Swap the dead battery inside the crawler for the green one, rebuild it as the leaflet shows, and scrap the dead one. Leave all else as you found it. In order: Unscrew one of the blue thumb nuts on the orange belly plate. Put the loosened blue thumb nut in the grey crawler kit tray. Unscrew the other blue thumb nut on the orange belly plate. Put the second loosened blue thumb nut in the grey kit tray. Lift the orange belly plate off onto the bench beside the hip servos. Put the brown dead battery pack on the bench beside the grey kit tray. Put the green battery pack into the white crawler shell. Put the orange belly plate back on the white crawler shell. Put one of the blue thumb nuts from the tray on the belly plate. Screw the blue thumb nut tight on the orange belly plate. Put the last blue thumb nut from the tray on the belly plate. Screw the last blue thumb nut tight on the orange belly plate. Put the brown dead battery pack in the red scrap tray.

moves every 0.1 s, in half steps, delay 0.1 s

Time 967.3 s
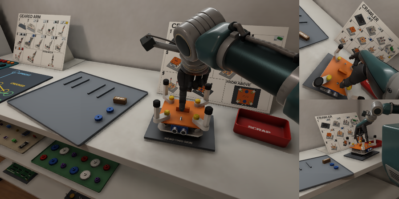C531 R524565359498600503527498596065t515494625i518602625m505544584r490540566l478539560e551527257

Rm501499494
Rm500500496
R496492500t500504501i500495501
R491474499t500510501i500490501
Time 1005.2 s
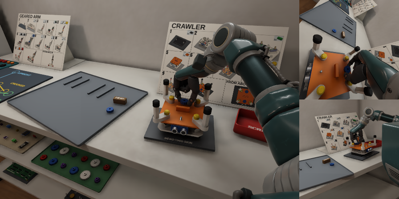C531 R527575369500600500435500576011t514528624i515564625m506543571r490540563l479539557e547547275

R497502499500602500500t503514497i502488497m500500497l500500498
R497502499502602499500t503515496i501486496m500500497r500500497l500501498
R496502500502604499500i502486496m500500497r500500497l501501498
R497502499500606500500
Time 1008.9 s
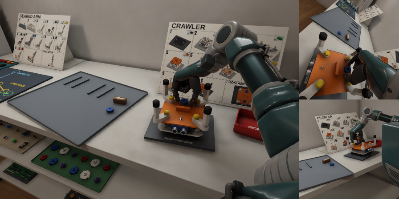C531 R526575369500600500421500562017t515525624i515570626m507543573r490540565l479539559e545547278

R498500501499506498500t500500499i501497499
R497500499500512500500t500506499i501493498r500500499l501500499
R497502499500518500500t501512497i502488496m500500497r500500497l501500497
R499500498500540500500t501516496i502485495
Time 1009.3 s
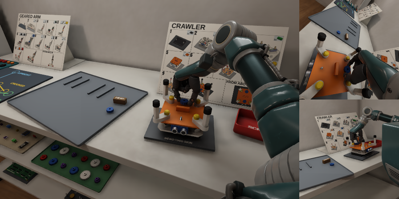C531 R526575369500600500424500565012t515527624i515565625m507543574r490540566l479539560e546547278

R500500500499572498500m500500497r500500497
R500500500499594498500t503515496m500500497r500500497l500500498
R497500499502600499500i502486496m500500497l500500498
R496500500502602499500m500500497r500500497l501500498
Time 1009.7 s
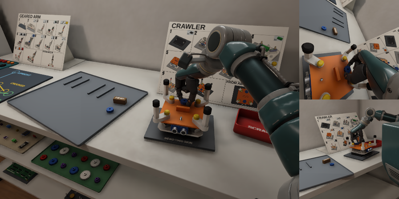C531 R527575369501600499459502591010t514528624i516563625m507544570r490540562l479539557e549546270

R496500500502604499500m500500497r500500497l501501498e500490504
R496500500500606500500
R496500500500610500500m500500497r500501497l500500498
R496500500500618500500m500500497l500500498
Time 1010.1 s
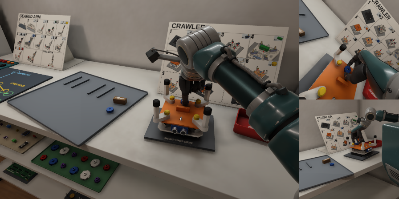C531 R527575368500600499539500592010t514528624i516564625m507544566r490540559l479540554e548542272

R495500498500624500500e458476583
R495500498500626500500e449458587
R495500498499608498500t504515496m500501499r499501499l500501499e448440575
R495500498499564496500
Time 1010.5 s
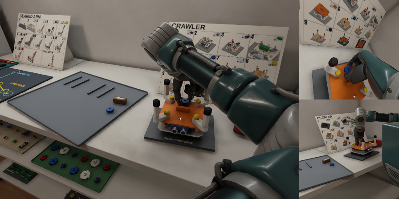C531 R527575368500600501595500532010t514529624i516564625m507544563r491541557l479540552e540534287

R497500497497524499500
Rt504514496r500502499l500501499
hold
R496500500
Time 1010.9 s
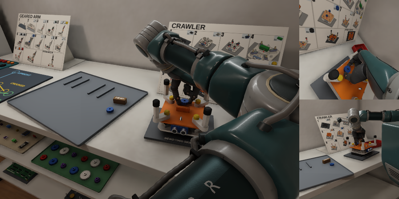C531 R527575368501600500599499514011t515529624i516564625m507545563r490542556l478541551e538532290

hold
R496500500500496500500t502509498i501491498e499488498
R496498500500484500500t500501500i500498500e506478487
R496498501500460500500t500499500i500501500e516476470
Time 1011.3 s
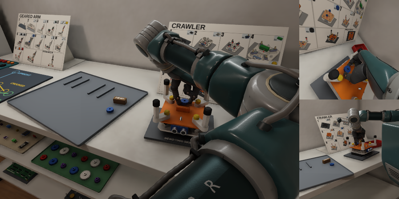C531 R527575368501600500599499516011t516529624i516564625m507545563r490543555l478542550e538530289

R496498501498420501500t499498500i500501500
R498496501498390501500t500498500i501502500
R498496501500376500500t500497500i501502500
R498496501500376500500t500498500
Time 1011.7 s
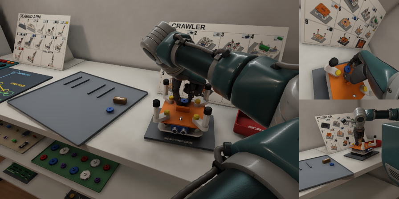C531 R527574368500600499573501568015t516526624i516567626m507545563r490543555l478542550e546531275

R496496501500386500500m500500501r500500501l500500501
R499496503501394502500i499501500m500499504r500499502l500500502
R499498503501400502500t499499500m500499506r500498506l500499503
R501500502501402502500i499501500m500500506r500499504l501498506
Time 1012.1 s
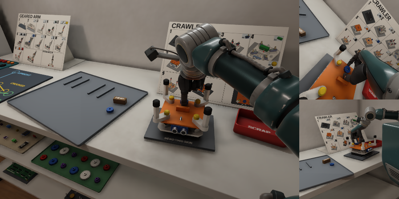C531 R526574368501600498511502599017t516525624i516568626m507544564r490543556l478542551e550536267

R498500501501402502500m499500506r500497504l500499503
R496502501501400502500m499500505r500498504e481544550
R496504501500398500500m500499503l501499503e469546568
R496504500500426500500m500500502l501498503
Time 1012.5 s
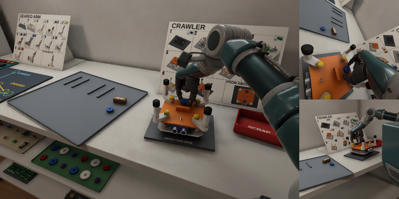C531 R527574369501600499438501578018t515524624i515570626m506543572r490539563l478541556e547546276

Rr500500502l501499503
R499500496500494500500
Rm500500501r500501501l500500501
Rr500501501
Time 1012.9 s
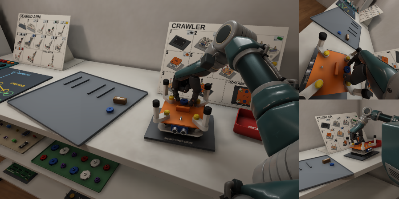C531 R526575369500600500421500561018t515524624i515570626m506543573r490539565l479539559e545547278

hold
Ri500500499
hold
R498500501
hold
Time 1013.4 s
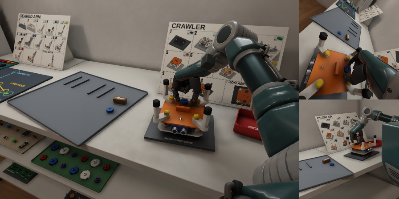C531 R527575369500600500421500562017t515524624i515570625m506543574r490540566l479539559e545547279

Rt500503500i500499500
Rt501509498i501493499m500500498r500500498l500500498
Rt501515496i501487497m500500497r500500497l501500497
Rt501514497i502487497m500500497
Ri501489497m500500497r500500497l501501497
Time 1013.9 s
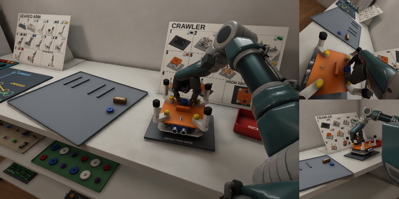C531 R527575369500600500421500562011t516529623i516566624m506543572r490540564l479539558e545547279

R496498500500502500500t501512497i501489497m500500497r500500497
R496498500500506500500t501513496i501488497m500500497l500500498
R496498501500510500500t501514496m500500497r500500497l500500498
R496498501500516500500m500500497l500500498
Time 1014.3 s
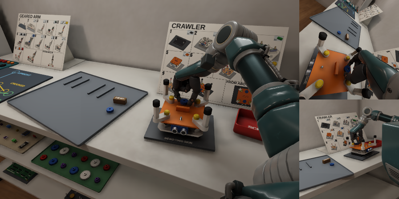C531 R527575369500600500422500563010t515529624i515565624m506543569r490540561l479540555e545547278

R496500501502534499500
R497500499501566497500t502514496m500500497r500501498l500501498
R497500499500588500500
R496498500501576502500t502512497i501491498m500501498r499501498
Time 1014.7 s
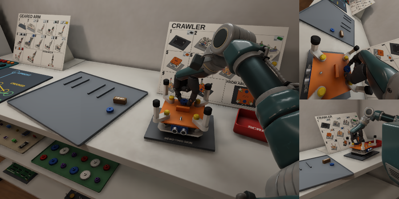C531 R527575369501600499448501585010t514529624i516565624m507543565r491541558l479540552e549547271

R496498501503552501500t503513496i502489497l500501499
R496500501502538499500t503514496m500501499r499501499e504486490
R496500501500534500500m500501499
R496500501500534500500r500502499
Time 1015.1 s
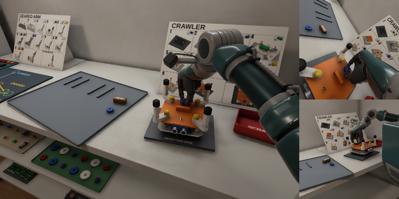C531 R527575369501600500483500599011t514529624i516564625m507544563r490542557l478541551e550544267

R496500501500534500500
R496500500500534500500e500502504
R496500500500550500500t504515496
R496500500498578501500
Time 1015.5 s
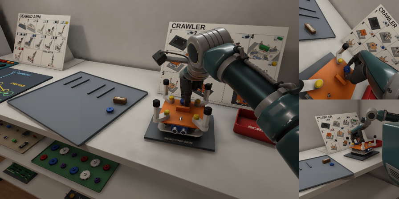C531 R527575369500600500507500600011t513529624i517564625m506545563r490543556l478542551e550543268

R496500500498602501500
R496500500499616498500
R496500500499624498500t506515496
R496500500499626498500e446464592
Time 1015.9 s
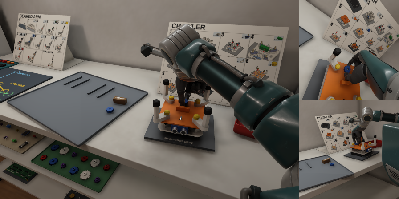C531 R527575368500600500563500577011t514529624i516564625m506545563r490543556l478542551e547540275

R496498500499612498500e445438578
R497498499499568498500
R497498499499526498500
hold
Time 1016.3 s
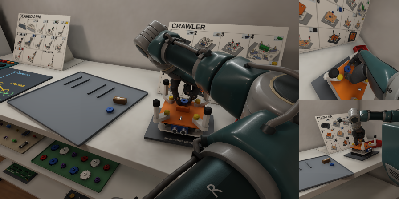C531 R526575368501600500599499517011t515530624i516565625m506545563r490543556l478542551e538532289

hold
R497498499498488501500t502509498i500492498e504482490
R497498499498470501500t500502500i500498500e512470476
R498496501498432501500t500499500i501500500
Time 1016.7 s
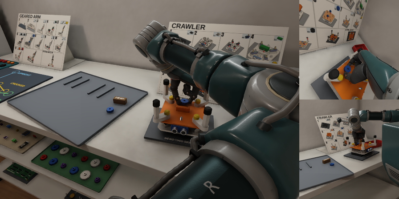C531 R526575368501600500599499517011t516530624i516565625m506545563r490543556l478542551e538530289

R496496501498398501500t499499500i501501500
R498496501498380501500t499498500i500502500
R498494501500378500500i500501500
R498496501500386500500
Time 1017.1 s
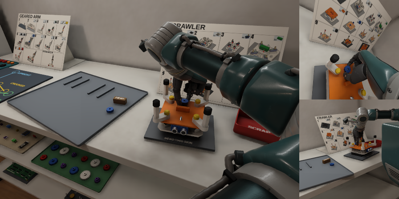C531 R526574368500600499570501571014t516527624i516567625m506545563r490543556l478542551e546530276

R498498501500394500500i500499500
R498500501500398500500t500498500i500501500m500499505r500498504l500500503
R499500503501400502500i499501500m500499506r500499503l500499503
R498500501501402502500m500500506r500499503
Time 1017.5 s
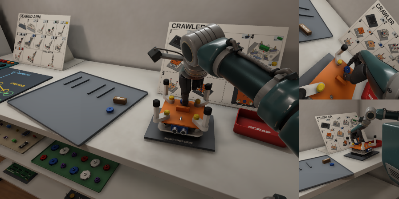C531 R526574369501600499501501600015t516526624i516567625m507545563r490543557l478541551e550537267

R496502501501400502500t499499500i499501500m500500506r500499505l501498505
R496504500500396500500t500499500m500500502e474546560
R496504500500412500500i500501500m500500502r500499505l500500503
R496504500500452500500t500499500m500500502r500500502l500500502
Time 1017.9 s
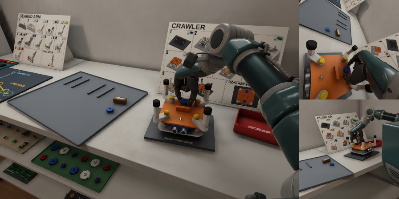C531 R527574369501600500436501577017t515525624i515569625m507544571r490541563l479539557e548545274

Rm500499503r500500502
R499498496500498500500m500500502
Rm500500501
R498500501
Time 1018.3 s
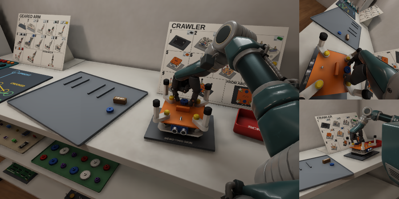C531 R526575369500600500421500561018t515524624i515570625m507543573r490540565l478539559e545547278

Rm500500501
Rt500504500i500496500l501500501
R498498501499502498500
R498500501499504498500t500504500i500496500
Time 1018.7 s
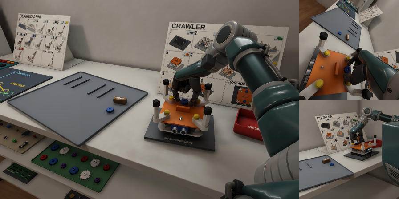C531 R526575369500600500421500561017t515524624i515569625m507543574r490540566l479539559e545547278

R497500499500506500500t500504500i500495500
R496500500500510500500t500502499i500498499
R497500499500516500500t501508498i501492498m500500498r500500498l500500498
R498500501500536500500t502514496i502488496m500500497r500500497
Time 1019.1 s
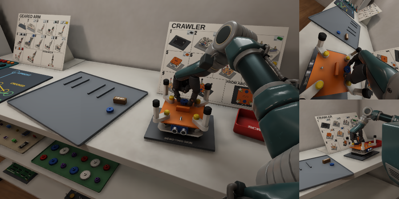C531 R526575369500600500424500564012t515527624i515565625m507543574r490541566l479539560e546547278

R498500501500568500500t502515496i502487496l501500497
R497500499500594500500t502516496m500500497r500500497l501500497
R497500499502602499500m500500497r500500497
R496500500502602499500m500500497l500500498e509484479
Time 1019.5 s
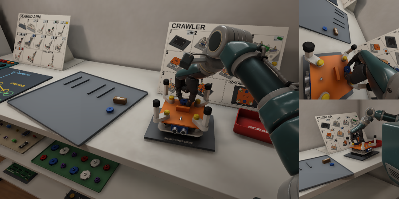C531 R527575369500600499465501594010t514528624i516564625m507544571r490540562l479539556e550544268

R496500500500602500500i501487496m500500497r500500497l500500498
R496500500500606500500
R497500499500612500500t504514496m500500497r500501497l500501498
R497500497500618500500
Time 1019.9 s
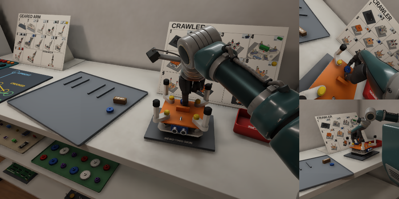C531 R527575369500600499527501596010t513529624i516564625m507544567r490540559l479539554e549541269

R497500497500624500500t505514496m500500497r500501498l500501498
R495500498499626498500e446466592
R495498498499612498500e444440580
R495498498499568498500m500501499r499501499l500501499
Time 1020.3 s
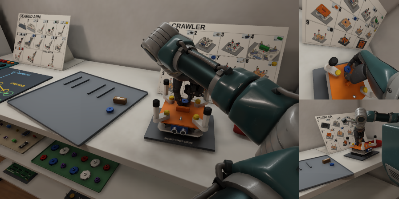C531 R526575368500600500594500534010t515529624i515564625m507544564r490541557l479541552e540533287

R497498497497526499500
hold
hold
hold
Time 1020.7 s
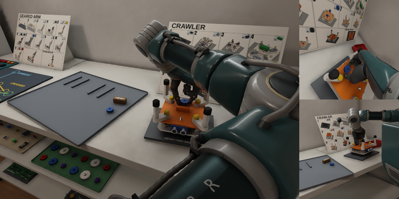C531 R527575368500600500599500514011t516529624i515564625m507545563r490542556l478542551e538531290

hold
hold
R495496498
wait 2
R496498500t501514496r500501499
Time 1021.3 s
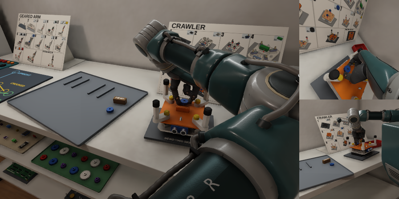C531 R526575368500600499599500515010t516529624i515564625m507545563r490542556l478542551e538531290

Rt501512497i502488497
R496498501500492500500t500506499i501494499e503488492
R498498501500478500500t500499500i500500499r500499500e508472482
R498496501500444500500i500501500
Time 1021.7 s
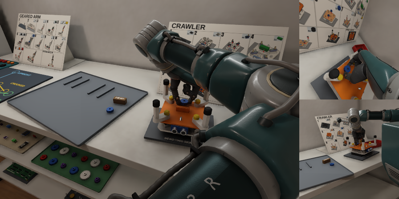C531 R526575368501600499598500518011t516529624i515566625m507545563r490543556l478542551e538530289

R498494501500408500500t500498500i500501500
R498494501501384502500t500498500i500501500
R499496503501378502500t500498500
R499498503500384500500
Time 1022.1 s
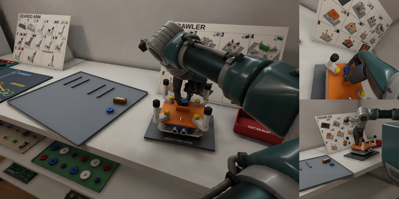C531 R526574368500600499567501574014t516527624i515568625m507545563r490542556l478542551e545529277

R499500503500392500500t500498500m500500501r500500501l500500501
R499500503500396500500i500501500m500499505r500499502l500499501e515530466
R498498501501400502500m500498507r500499505l501498505
R498498501501402502500t499499500i500501500m499499507l501499504
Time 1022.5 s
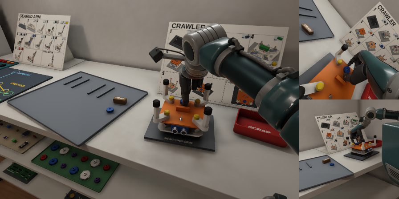C531 R526574369501600499497501600016t516525624i515568625m507544566r490541557l478541552e550536267

R496500501501402502500i500501500m499500503r500502505l500499503
R496504501500398500500m500500502r500500505l501498503e477554556
R496504500500404500500m500500502r500499505l501498503
R496506500501438502500
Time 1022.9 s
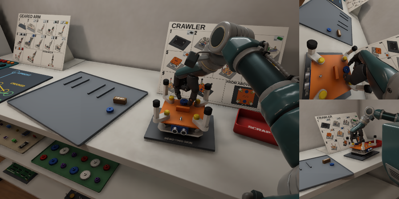C531 R526574369501600500434501575017t515524624i515570625m506543571r490541564l479538557e548543273

Rm500500502
Rm500501502l500501501
hold
hold
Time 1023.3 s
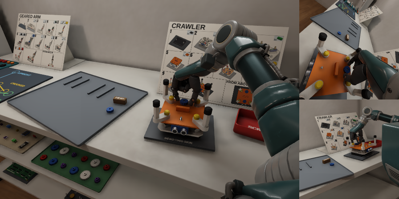C531 R526574369500600500421500561017t515524624i515570625m506543573r490540566l479538559e545546278

hold
R498500501
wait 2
Ri500501500
R497500499t500504500i500496500
R497500499499502498500
R497500499499504498500
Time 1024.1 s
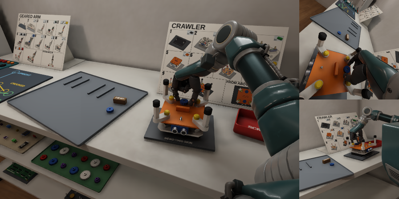C531 R526575369500600500421500562015t515526624i515569625m506544574r490540566l479539559e545546278

R497498499500508500500t500499500i500496500
R497498499500514500500i500496500
R497500499500526500500t500502500i500498500
R498500501500556500500t501509498i501493498m500500498r500501498l500501499
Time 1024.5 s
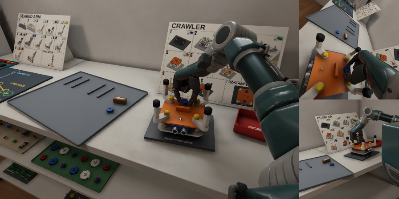C531 R526575369501600500426501568014t515526624i515565625m506544574r490540566l479539559e546546277

R500500500500584500500t501515496i502488496m500500497r500500497l501500497
R499500498502598499500t502516496i502487496m500500497l501500497
R497500499502602499500t502513497i501489497m500500497r500500497l501501497e512484471
R496500500502602499500t503514497i502487496m500500497r500500497l501500498
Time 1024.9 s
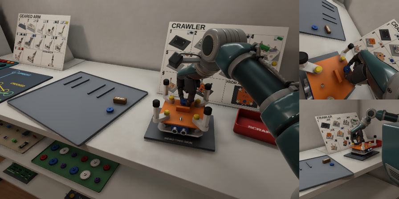C531 R527575369501600499475501597010t514529624i516564625m507544571r490540563l479539556e550544269

R496500500500604500500m500500497r500500497l500500498
R496500500500608500500t504515496m500500497r500500497l500500498
R494500500500616500500m500500497l500500498
R493500498500622500500m500500497r500501497l500501498
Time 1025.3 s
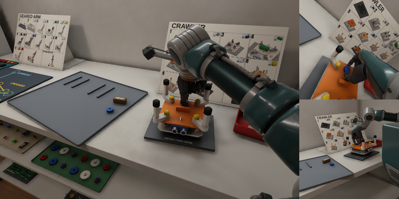C531 R527575368500600500557500582010t513529624i516564625m507544567r490540560l479540553e548539273

R495500498500626500500
R495500498499624498500t505514496m500500497r500501498l500501499e443462589
R495498498499588498500e454456563
hold
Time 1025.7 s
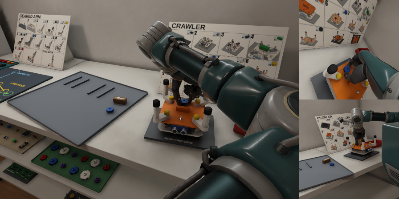C531 R527575368500600500597500523010t513529624i516564625m507544564r490541557l479541552e541536286

Rm500501499r499501499l500501499
R497498499498502501500
Rt504510497i501490497
Rt503505499i500495499r500501499
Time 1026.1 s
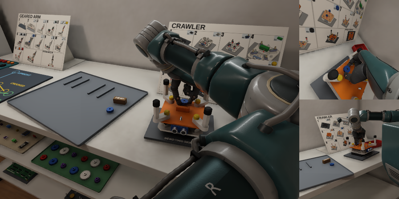C531 R527575368500600500599500514011t515529624i516564625m507545562r490542557l478542551e538532290

Ri500496499
R496498500500490500500t501502500i500498500e503486492
R496498500500474500500t499500500i501500500r500499500e510474481
R498496501498440501500i501500500
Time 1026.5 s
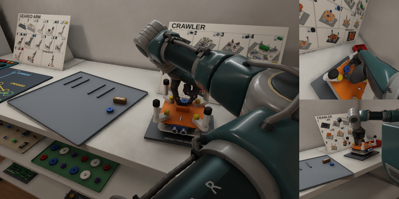C531 R526575368500600500598500522013t515528624i515566626m507545562r490542556l478542551e539529288

R496496501498402501500t499498500i500501500
R498496501500380500500t500497500i500501500
R498496501500374500500
R499498503500382500500i501501499
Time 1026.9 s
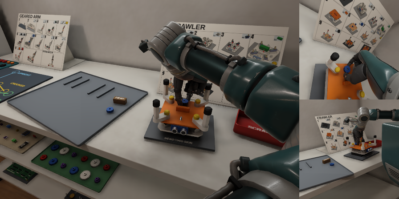C531 R526574368500600499556501583016t515525624i516568626m507545562r490541556l478542551e547533273

R497498503502392499500
R497498503503398501500
R498498501501400502500t500499500i499501500m500499505r500499502l500499504
R500500500501402502500m500499506r500499506l500499503
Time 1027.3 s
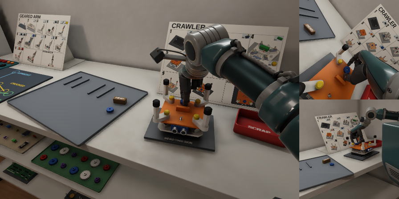C531 R526574369501600499494501600017t515525624i517568625m507545563r490541556l478542551e550538267

R498502501500400500500m500500507r500499505l501498506
R496504501500394500500i499501500m500500506l500499503e473544567
R494504500500410500500m500500505r500500502l500500503
R496504500501448502500m500499503r500500502l500500502
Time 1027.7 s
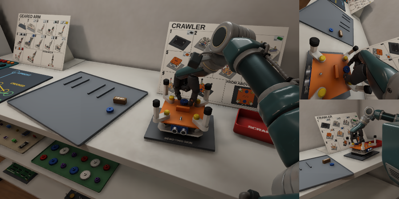C531 R526575369500600500426500567018t515524624i515570625m507544572r490540562l478540557e546547277

Rm499500502r500500502
Rr500500502
Rr500500502l501500501
Rm500500501r500500502
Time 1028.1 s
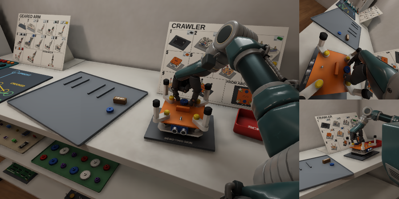C531 R527575369500600500421500561018t515524624i515570625m506544573r490540565l478540558e545547278

Rt500502500l501500501
R497500499499502498500t500504500i500497500
Rt500504500
R497500499499504498500t500504500i500496500
R496498500500506500500t500501500i500496500
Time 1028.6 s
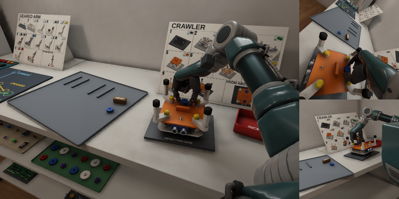C531 R527575369501600500421501562013t515527624i515568625m506543574r490540566l479539559e545547278

R496498500500514500500t500499500
R496500501500524500500i500496500
R498500501500552500500t501505499
R499500498500584500500t501513497i501491497m500500497r500500498l500500498
